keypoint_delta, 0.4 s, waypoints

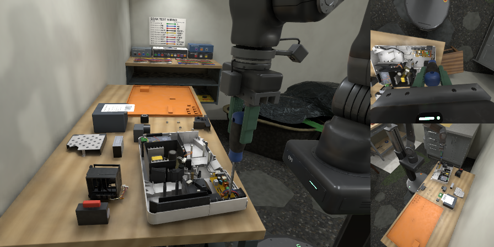R 112 182 378, 1 100 0, 34 0 -94, 32. Camera 379, 2 41 91, 100 -5 0

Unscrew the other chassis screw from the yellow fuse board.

R500496499504499491497499509
